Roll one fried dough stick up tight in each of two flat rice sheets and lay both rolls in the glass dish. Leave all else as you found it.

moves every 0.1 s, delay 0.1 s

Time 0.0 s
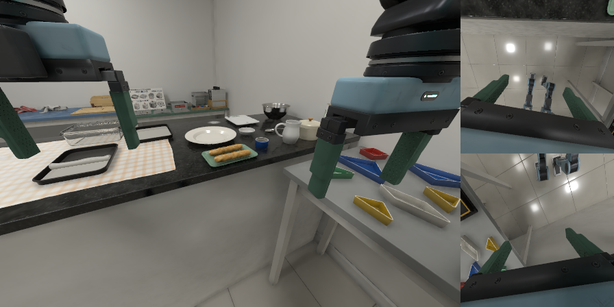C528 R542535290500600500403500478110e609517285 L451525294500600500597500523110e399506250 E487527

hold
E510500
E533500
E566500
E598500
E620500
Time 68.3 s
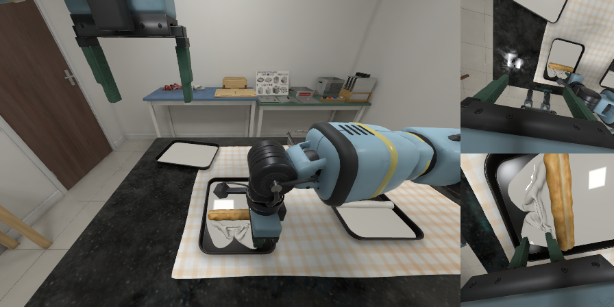C536 R516597296499600500499500600033e592534289 L468521312500600500600500500110e410502275 E500535

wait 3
R500502500500500499500
R500503500
R500504500
R500505500500500500497
R500504500500500500508
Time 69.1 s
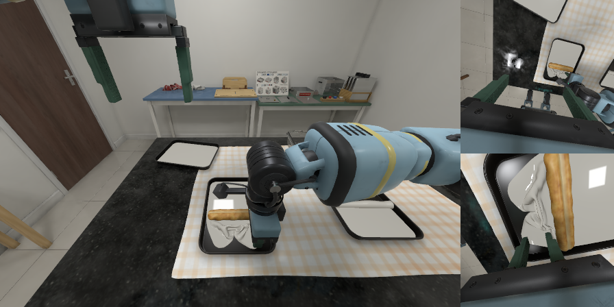C536 R516598296500600501499499600033e592534289 L468521312500600500600500500110e410502276 E500535

R500504501500500500497
hold
hold
hold
R501503500500500500497
R501504500500500500509
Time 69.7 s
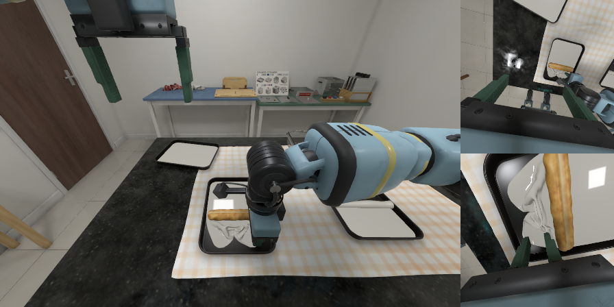C536 R516598296500600501499499600028e592534289 L468521312500600500600500500110e410502276 E500535

R500504501500500500497
hold
hold
hold
R500503500499500499497
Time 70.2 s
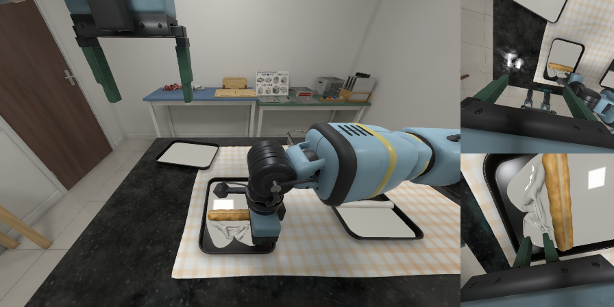C536 R516598296500600501499499600023e592534289 L468521312500600500600500501110e410502276 E500535

R501504500499500499496
R501504501
R500504501500500500497
hold
hold
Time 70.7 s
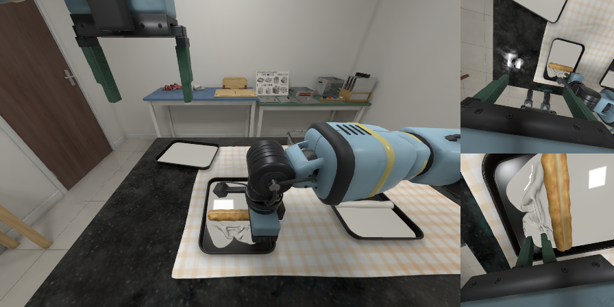C536 R516598296500600500499500600017e592534289 L468521312500600500600500500110e410502276 E500535

R500504500500500500497
hold
R501503501500500500497
hold
R500504501500500500497
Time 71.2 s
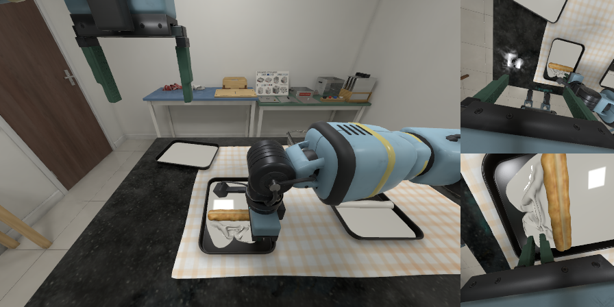C536 R516598297500600501499499600011e592534289 L468521312500600500600500500110e410502276 E500535

hold
hold
hold
R500504501499500499497
hold
R501504500500500500507
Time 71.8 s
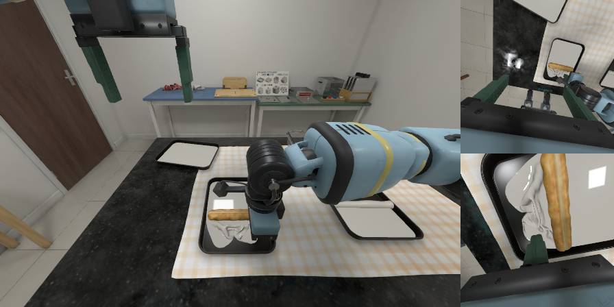C536 R516598297500600500499500600000e592534289 L468521312500600500600500500110e410502276 E500535

R501504500
R500504501500500500497
hold
hold
hold
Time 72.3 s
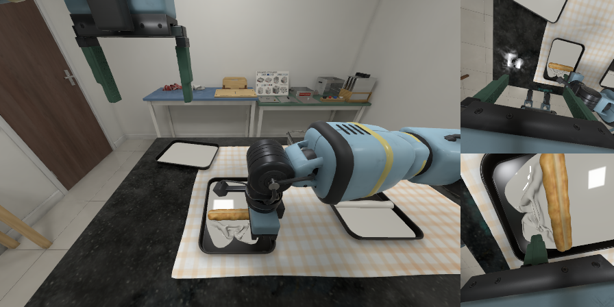C536 R516598297500600501499499600000e592534289 L468521312500600500600500500110e410502276 E500535

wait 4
R501502500
R501501500
R500500500
R500498500500499500540
R500496500500499500540
R500496499499500500540
R500497498499500500534
R500497498
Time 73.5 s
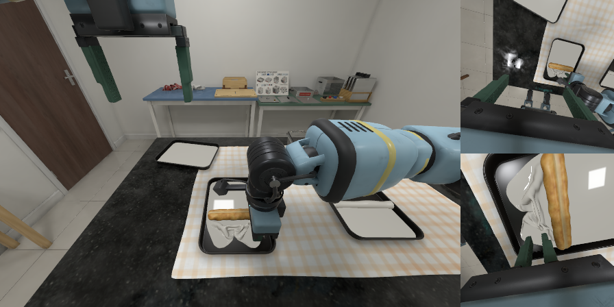C536 R516596297500600500499500600026e592533289 L468521312500600500600500501110e410502275 E500535

R500498498
R500499498
R500499498
hold
hold
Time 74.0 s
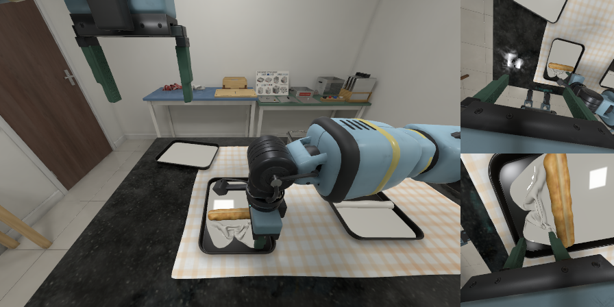C536 R516595296500600500498500600046e592533288 L468521312500600500600500500110e410502275 E500535

hold
R500501501
R500502500
R499503500
R499503499
R499503499
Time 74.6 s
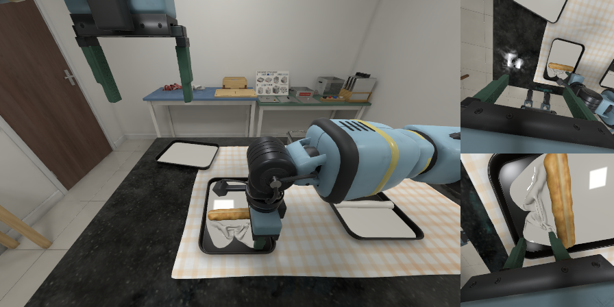C536 R516596296500600500498500600046e592533289 L468521312500600500600500500110e410502275 E500535

R500503499
R500503500501500500500
R499503500
R499502500
R499502500500501500500
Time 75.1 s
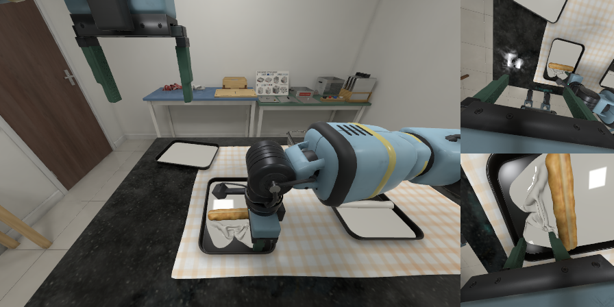C536 R515597295500600500498500600046e592534289 L468521312500600500600500500110e410502275 E500535

R500504500
R500505500
R500500500
hold
hold
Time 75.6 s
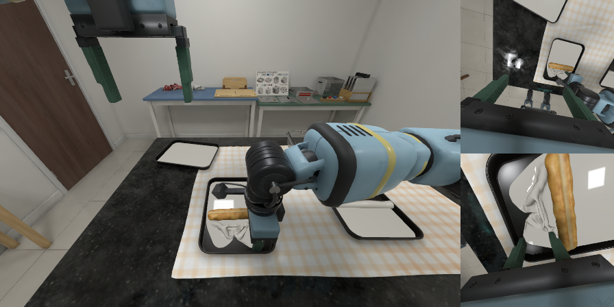C536 R515597296500600501499499600046e592534289 L468521312500600500600500500110e410502276 E500535

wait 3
R501501500
R501502500
R500503500
R500503500
R500504500499500500497
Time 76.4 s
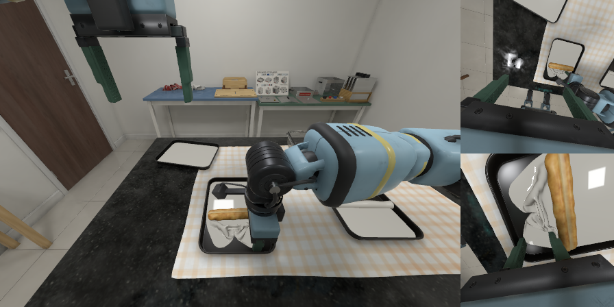C536 R515598296500600501499499600046e592534289 L468521312500600500600500500110e410502276 E500535

hold
hold
R501503500
hold
R500504500
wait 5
R501503500
hold
R501504500
hold
hold
R500504500499500499497
R500504500499500499496
